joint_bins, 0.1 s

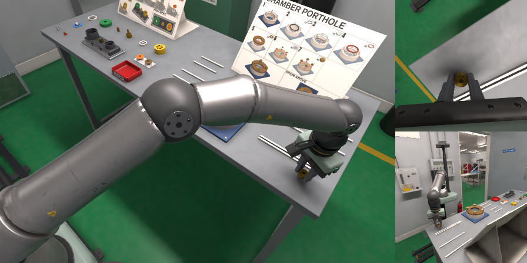R joints 18 58 -21 56 19 69 -12, 646 -323 29, 0 0 -100, 43 90 0, 25. Torso joints 505. Base. Camera 174 -328 621, 50 41 -76, 66 -75 2

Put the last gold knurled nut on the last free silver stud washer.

128 123 129 126 126 135 124 27 128 128 128 128
